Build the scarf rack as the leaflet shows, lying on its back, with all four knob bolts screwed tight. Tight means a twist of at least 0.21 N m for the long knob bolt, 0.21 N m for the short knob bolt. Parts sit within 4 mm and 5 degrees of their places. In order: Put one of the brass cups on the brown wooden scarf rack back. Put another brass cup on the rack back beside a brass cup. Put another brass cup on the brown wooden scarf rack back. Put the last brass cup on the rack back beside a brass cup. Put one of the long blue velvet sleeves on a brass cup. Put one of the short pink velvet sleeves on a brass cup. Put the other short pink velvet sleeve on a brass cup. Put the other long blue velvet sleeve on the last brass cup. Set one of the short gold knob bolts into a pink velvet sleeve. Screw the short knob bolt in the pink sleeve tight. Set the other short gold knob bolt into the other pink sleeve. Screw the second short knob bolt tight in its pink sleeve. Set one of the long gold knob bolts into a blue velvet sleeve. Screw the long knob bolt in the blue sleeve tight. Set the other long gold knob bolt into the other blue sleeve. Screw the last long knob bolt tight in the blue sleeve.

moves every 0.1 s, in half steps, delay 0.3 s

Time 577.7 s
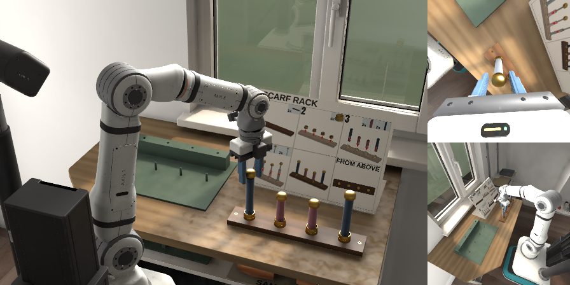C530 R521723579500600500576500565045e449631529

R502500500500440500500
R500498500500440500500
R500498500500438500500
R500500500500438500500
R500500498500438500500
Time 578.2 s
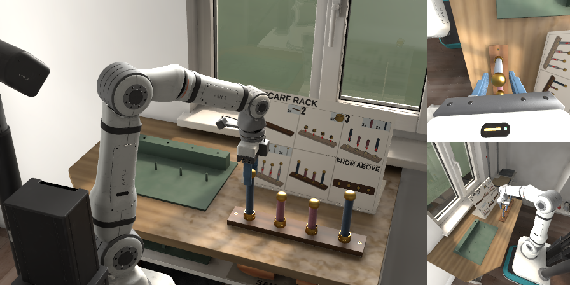C530 R521723579499600500523500597045e449631530

R500500498500438500500
R500500500500438500500
R500500500500438500500
R500500500500438500500
R500500500500438500500
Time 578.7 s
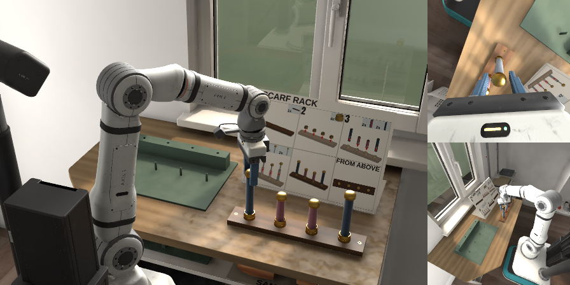C530 R521723579500600500470500596045e449631529

R500500500500438500500
R500500500500440500500
R500500500500440500500
R500500500500444500500
R498498500500466500500
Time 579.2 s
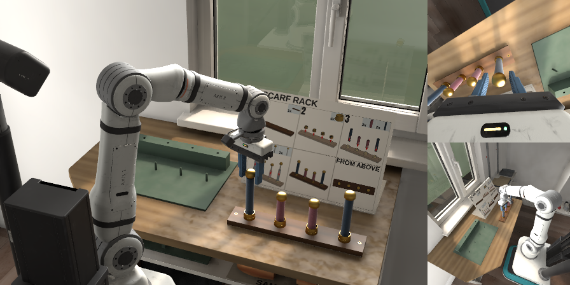C530 R521723579500600499419500559045e449631529

hold
R500500500
hold
hold
hold
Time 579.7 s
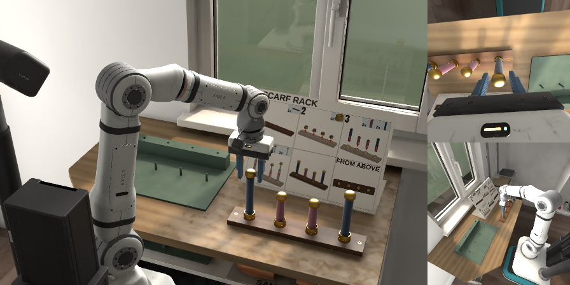C530 R520723579500600500407500536045e449631529

hold
R500500500500500500495
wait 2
R500498500500500500495
hold
R500500500500500500495
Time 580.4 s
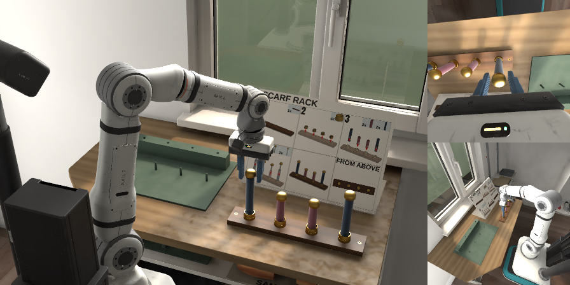C530 R520723579500600500407500536040e449631529

hold
R500500500500500500495
hold
R500500500500500500495
hold
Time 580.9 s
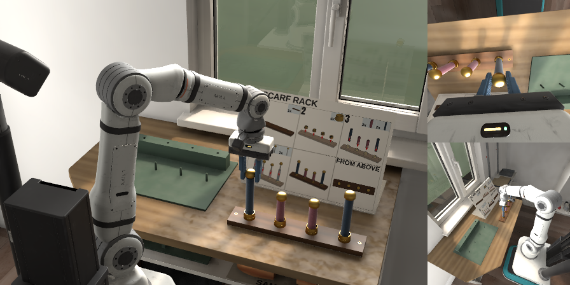C530 R520723579500600499407500536030e449631529

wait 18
R500500500500508500500
R500500500500536500500
R500500500500564500500
R500500500500578500500
R500500500500580500500
R500500500500580500500
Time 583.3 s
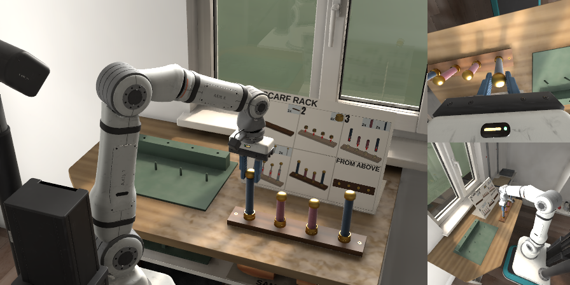C530 R520723579500600499415500552029e449631529

R500500500500580500500
R500500500500580500500
R500500500500580500500
R500500500500580500500
R500500500500580500500
